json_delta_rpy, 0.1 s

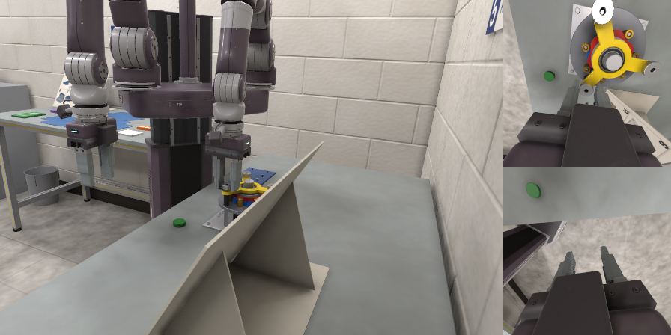R 295 -327 147, 0 0 -100, 70 -72 0, 50. L 374 -53 117, 0 0 -100, 80 60 0, 31. Base. Camera 1067 -377 409, -83 47 -31, 48 88 4

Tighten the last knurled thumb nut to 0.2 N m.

{"left": {"rotation": {"roll": 0.0, "pitch": 0.1, "yaw": 0.4}, "grip": 0.00}}
